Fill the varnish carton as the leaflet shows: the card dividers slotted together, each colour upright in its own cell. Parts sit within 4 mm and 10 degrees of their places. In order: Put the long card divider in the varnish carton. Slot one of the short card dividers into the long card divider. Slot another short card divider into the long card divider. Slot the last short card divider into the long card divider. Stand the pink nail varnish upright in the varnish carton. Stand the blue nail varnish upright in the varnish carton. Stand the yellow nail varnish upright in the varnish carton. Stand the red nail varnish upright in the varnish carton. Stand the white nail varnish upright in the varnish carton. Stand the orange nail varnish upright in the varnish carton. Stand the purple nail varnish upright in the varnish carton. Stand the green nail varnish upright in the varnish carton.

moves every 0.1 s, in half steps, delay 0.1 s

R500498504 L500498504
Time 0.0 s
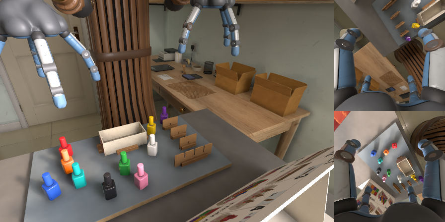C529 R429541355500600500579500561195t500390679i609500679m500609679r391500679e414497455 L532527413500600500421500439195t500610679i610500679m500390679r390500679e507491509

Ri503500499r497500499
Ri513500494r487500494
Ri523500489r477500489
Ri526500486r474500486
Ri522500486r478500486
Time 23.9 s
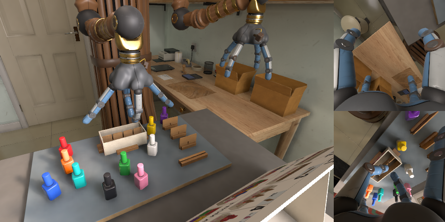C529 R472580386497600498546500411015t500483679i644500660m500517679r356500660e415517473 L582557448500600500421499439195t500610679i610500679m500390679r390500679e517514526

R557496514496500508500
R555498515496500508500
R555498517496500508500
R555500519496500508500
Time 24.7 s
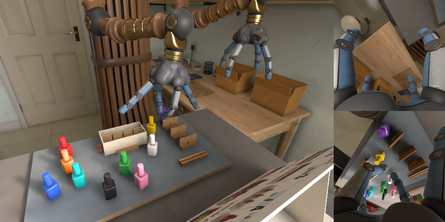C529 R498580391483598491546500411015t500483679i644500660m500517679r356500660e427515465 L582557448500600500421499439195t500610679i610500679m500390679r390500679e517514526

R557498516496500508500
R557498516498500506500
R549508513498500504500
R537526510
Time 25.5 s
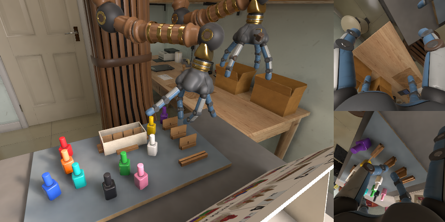C529 R515588395476596488546501411015t500483679i644500660m500517679r356500660e442511457 L582557448500600499421499439195t500610679i610500679m500390679r390500679e517514526

R498514502
R498512500
R498512500
R498514500
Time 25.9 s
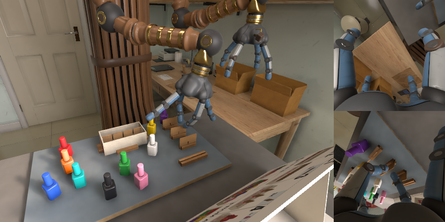C529 R515592395476596488546500411015t500483679i644500660m500517679r356500660e442510457 L582557448500600499421499439195t500610679i610500679m500390679r390500679e517514526

R496516502
R498516502
R498510500
hold
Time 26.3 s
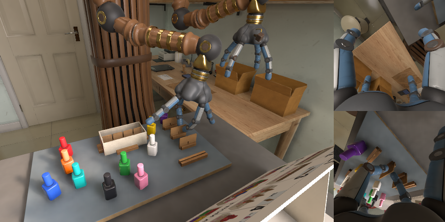C529 R515596395476596488546500411015t500483679i644500660m500517679r356500660e443510457 L582557448500600499421499439195t500610679i610500679m500390679r390500679e517514526

hold
hold
R498500502t500505500i502500498m500495500r498500498
hold
Rt500505500m500494499
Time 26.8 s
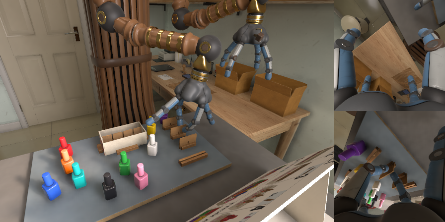C529 R515596395476596488546500411011t500485679i643500660m500516679r357500660e443510456 L582557448500600499421499439195t500610679i610500679m500390679r390500679e517514526

Rt500505500m500494499
Rt500505500m500494500
Rt500505500
R498494502t500502498m500496497
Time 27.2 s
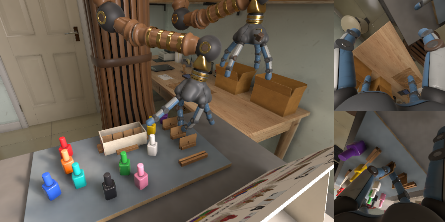C529 R515596395476596488546500411000t500490679i643500661m500510680r357500661e443510456 L582557448500600499421499439195t500610679i610500679m500390679r390500679e517514526

R500490502t500507494i500500499m500488491r500500499
R500484500t500513491i496500503m500480486r504500503
R498476500t500514491i493500505m500479486r507500505
R496476502i494500505r506500505
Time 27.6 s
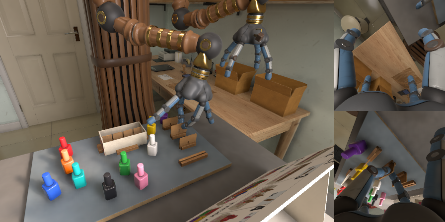C529 R515594395477596488546500411000t500492678i637500665m500509678r363500665e442510457 L582557448500600499421499439195t500610679i610500679m500390679r390500679e517514526

R496484502i496500503r504500503
R498484502i498500501r502500501
R498478502i498500501
R498470502
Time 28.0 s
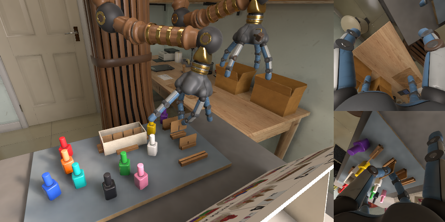C529 R515589395477597488546500411000t500492678i630500670m500509678r370500670e442511457 L582557448500600499421499439195t500610679i610500679m500390679r390500679e517514526

R498460504i495500503r505500503
R498454504500498500500
R496448502i495500503r506500503
R488448499500490500500
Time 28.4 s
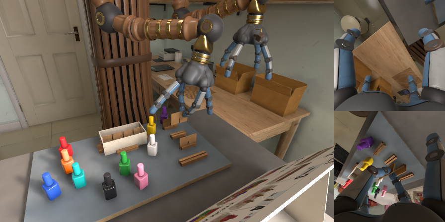C529 R515581396477597488547500412000t500492678i626500673m500509678r374500673e441511458 L582557448500600499421499439195t500610679i610500679m500390679r390500679e517514526

R480456497500478502500i497500501r503500502
R468470496500470502500r505500502
R460486496500466502500i497500501
R456498495500466500500i495500502r502500501
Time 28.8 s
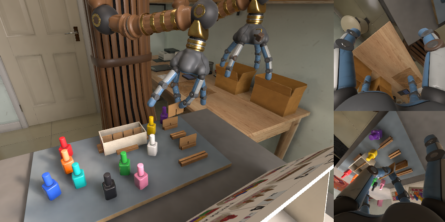C529 R510572395480597484562500421000t500492678i622500674m500509678r380500675e436513460 L582557448500600499421499439195t500610679i610500679m500390679r390500679e517514526

R454502495500466500500i495500502r503500501
R456500493500466502500i495500502r503500501
R458498493498466502500
R462500494498466500500
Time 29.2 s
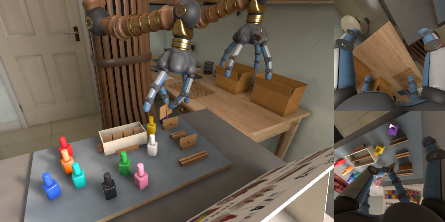C529 R501572393484597479581500441000t500492678i617500676m500509678r384500677e427515466 L582557448500600499421499439195t500610679i610500679m500390679r390500679e517514526

R462500494500466500500
R462500494500466500500
R460498496500468500500
R462498498498468500500
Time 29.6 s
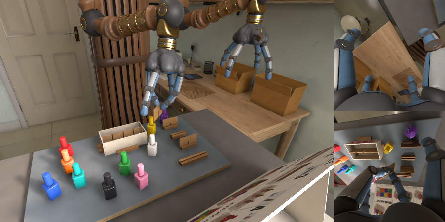C529 R493573391491597476593500464000t500492678i616500677m500509678r384500677e419517473 L582557448500600499421499439195t500610679i610500679m500390679r390500679e517514526

R462498498498466500500
R462498496500466502500
R462498494498468502500
R460500496498468500500
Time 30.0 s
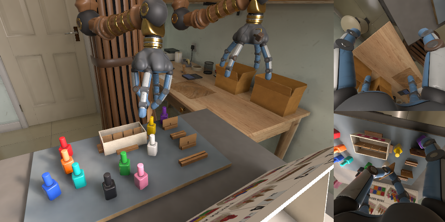C529 R485572390497597474599501490000t500492678i616500677m500509678r384500677e413517479 L582557448500600499421499439195t500610679i610500679m500390679r390500679e517514526

R460500496500466500500
R456500495500466500500
R456500497500466500500
R454500497500466500500
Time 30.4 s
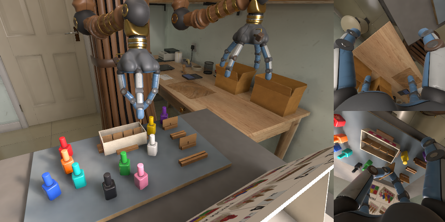C529 R476572389504597474599500516000t500492678i616500677m500509678r384500677e407517485 L582557448500600499421499439195t500610679i610500679m500390679r390500679e517513526

R448500495500468500500
R446500491500470500500
R446502491500472500500
R454512491498480500500
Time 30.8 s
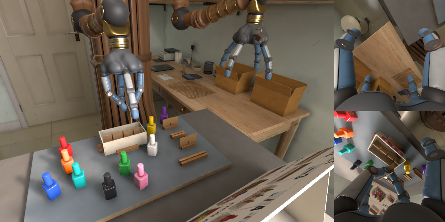C529 R465573387510597476592500540000t500492678i616500677m500509678r384500677e402517490 L582557448500600499421499439195t500610679i610500679m500390679r390500679e517513526

R468526496
R484532499500498500500
R494528502
R498520500
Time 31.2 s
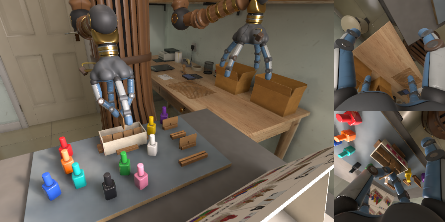C529 R460578386512597477589500546000t500492678i616500677m500509678r384500677e399516493 L582557448500600500421499439195t500610679i610500679m500390679r390500679e517513526

R498514502
R500508502
hold
hold
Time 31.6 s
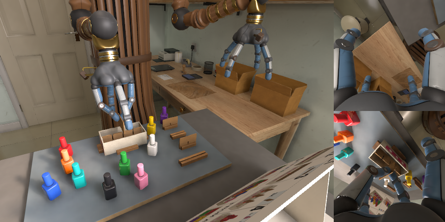C529 R460581386512597477589500546000t500492678i616500677m500509678r384500677e399516493 L582557448500600500421499439195t500610679i610500679m500390679r390500679e517513526

hold
R498500502498500498500
R500502504494502496500
R500504506494502496500
R500504506
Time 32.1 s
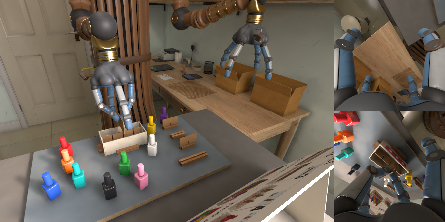C529 R460582386513596475589500546000t500492678i616500677m500509678r384500677e398516494 L582557448500600500421499439195t500610679i610500679m500390679r390500679e517513526

R500504502
R500506500
R500506500
R500504502
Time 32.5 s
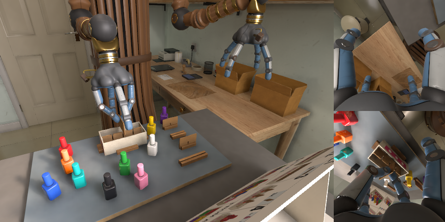C529 R460583386514596474589500545000t500492678i616500677m500509678r384500677e398516495 L582557448500600500421499439195t500610679i610500679m500390679r390500679e517513526

R500504502
R500506502
R500506502
R500504502
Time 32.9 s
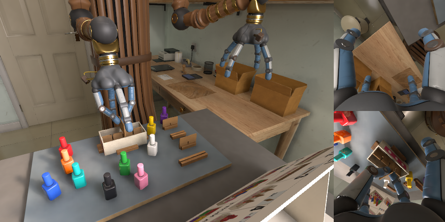C529 R460585386514596474589499545000t500492678i616500677m500509678r384500677e398516495 L582557448500600500421499439195t500610679i610500679m500390679r390500679e517513526

R498504502
R498506502
R500508502
R500510502
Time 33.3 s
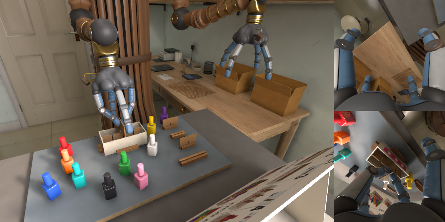C529 R460586386514596474589499545000t500492678i616500677m500509678r384500677e398516495 L582557448500600500421499439195t500610679i610500679m500390679r390500679e517513526

R500510504
R500510502
R498508502
R498508502
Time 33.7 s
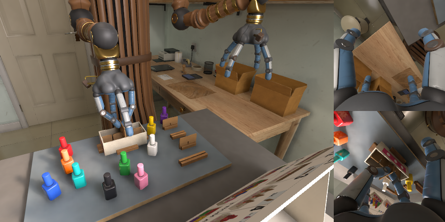C529 R460589386514596474589499545000t500492678i616500677m500509678r384500677e398516495 L582557448500600500421499439195t500610679i610500679m500390679r390500679e517513526

R500508502
R500506502
R500508502
R500510502
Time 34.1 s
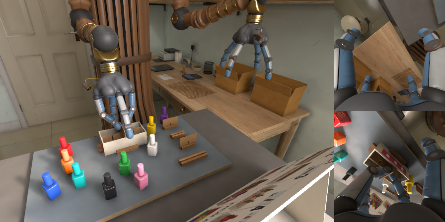C529 R460591386514596474589499545000t500492678i616500677m500509678r384500677e398516495 L582557448500600500421499439195t500610679i610500679m500390679r390500679e517513526

R500510502
R500508502
R498510502
R498510502
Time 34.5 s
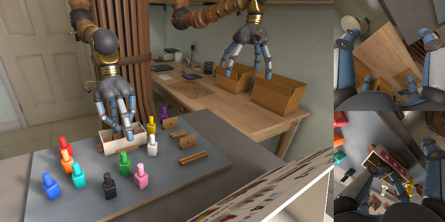C529 R460593386514596474589499545000t500492678i616500677m500509678r384500677e398516494 L582557448500600500421499439195t500610679i610500679m500390679r390500679e517513526

R500508502
hold
hold
hold
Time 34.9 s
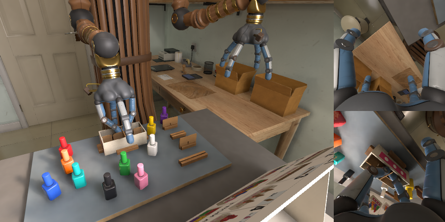C529 R460595386514596474589499545000t500492678i616500677m500509678r384500677e398516494 L582557448500600500421499439195t500610679i610500679m500390679r390500679e517513526

Rt500507496m500488493
Rt500501500m500499500
Rt500499500m500501500
Rt500499500m500501500
Rt500498499m500502499
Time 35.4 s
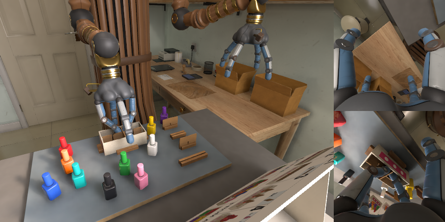C529 R460595386514596474589499545001t500490678i616500677m500510679r384500677e398516494 L582557448500600500421499439195t500610679i610500679m500390679r390500679e517513526

Rt500498499m500502499
Rt500494500i511500494m500505500r489500494
Ri517500491r483500491
Rt500496501i517500490m500504501r483500490
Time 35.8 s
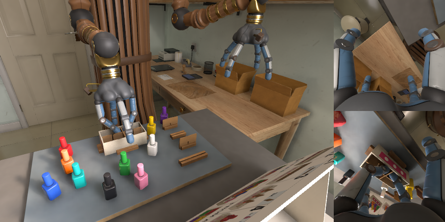C529 R460595386514596474589499545008t500486678i621500674m500513678r380500675e398516494 L582557448500600500421499439195t500610679i610500679m500390679r390500679e517513526

Ri516500490r484500490
Ri513500490r487500490
Ri511500492r489500492
Ri507500494r493500494
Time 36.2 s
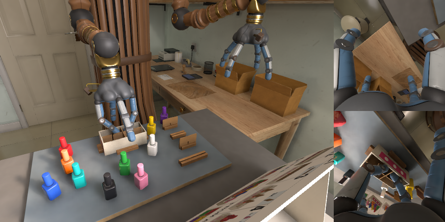C529 R460595386514596474589499545013t500483679i640500662m500516679r360500662e398516494 L582557448500600500421499439195t500610679i610500679m500390679r390500679e517513526

hold
Rr498500498
R500496502i503500497
R500492502
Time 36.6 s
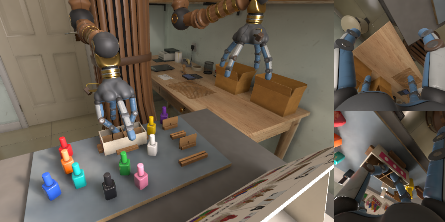C529 R460595386514596474589499545013t500483679i642500661m500516679r355500658e398516494 L582557448500600500421499439195t500610679i610500679m500390679r390500679e517513526

R498486502
R498478502
R500468504
R500460504i504500496
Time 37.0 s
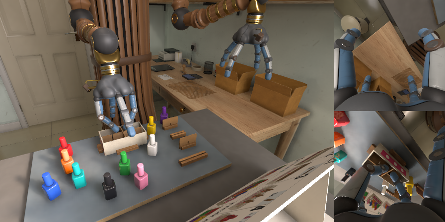C529 R460591386514596474589499545013t500483679i643500660m500516679r354500657e398516495 L582557448500600500421499439195t500610679i610500679m500390679r390500679e517513526

R500452502500502500500
R500446500500508500500
R506446500500516500500i503500497
R516452501502526500500
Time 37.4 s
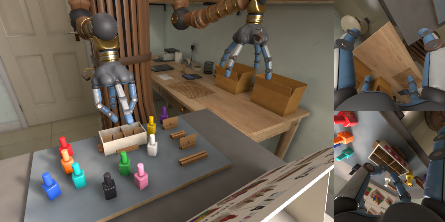C529 R460580386513595473591499541013t500483679i643500660m500516679r354500657e398516495 L582557448500600500421499439195t500610679i610500679m500390679r390500679e517513526

R528464502502532500500
R540480499500534500500i503500497
R546492499500534500500
R550494497502534500500
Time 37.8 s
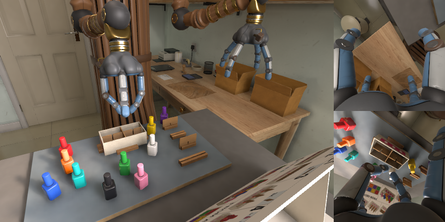C529 R467574386506595471598499518013t500483679i642500661m500516679r354500657e401516492 L582557448500600500421499439195t500610679i610500679m500390679r390500679e517513526

R548494497502534500500i503500497
R546494497502534500500
R544496497500532500500
R544498499500532500500i503500497
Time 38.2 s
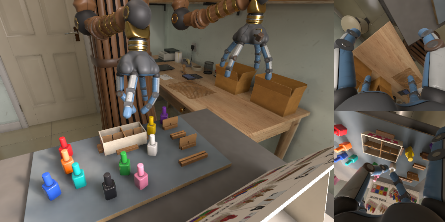C529 R478573385499596472600499491013t500483679i641500662m500516679r354500657e408517483 L582557448500600500421499439195t500610679i610500679m500390679r390500679e517513526

R544498499502534500500
R544498497502534500500i503500497
R544498497500534500500i503500497
R542498499500534500500i503500497
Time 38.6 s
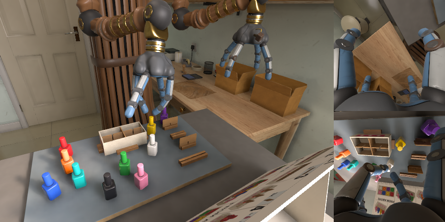C529 R487573384491596473594499465013t500483679i639500663m500516679r354500657e416517475 L582557448500600500421499439195t500610679i610500679m500390679r390500679e517514526

R542498499502534498500i503500497
R542496499502534498500
R544496499502534500500i505500496
R548496497502532500500i506500495
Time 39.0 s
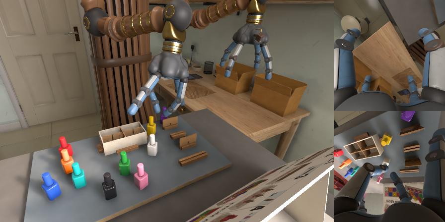C529 R497573383485596477581499441013t500483679i637500665m500516679r354500657e425516466 L582557448500600500421499439195t500610679i610500679m500390679r390500679e517514526

R550496495500532498500
R552496497500534498500i505500496
R552496499502534498500i505500496
R556494497502532498500i505500496
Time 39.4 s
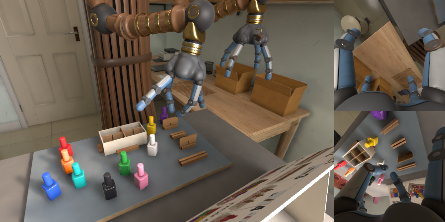C529 R508573382479596483563499422013t500483679i642500662m500516679r354500657e436512457 L582557448500600500421499439195t500610679i610500679m500390679r390500679e517514526

R556500498502526500500i503500497
R552510497500520500500
R542524497500512498500
R524540498
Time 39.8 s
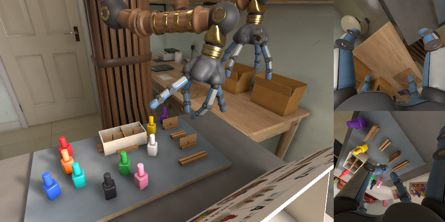C529 R520575381476596487547500412013t500483679i645500658m500516679r354500657e449506449 L582557448500600499421499439195t500610679i610500679m500390679r390500679e517514526

R508548499
R498548500
R496542502
R498534502
